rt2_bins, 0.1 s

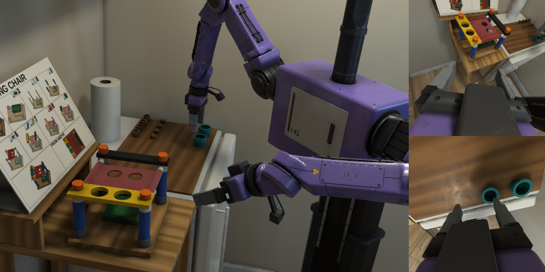R 96 -581 962, 0 1 -100, -77 -63 -1, 74. L 474 45 1139, 20 -79 -57, -97 -24 0, 94. Base. Camera 1059 785 1735, -53 -72 -44, -82 56 7

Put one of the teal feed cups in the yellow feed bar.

0 124 126 123 128 128 128 54 128 128 128 128 128 128 0 128 128 128
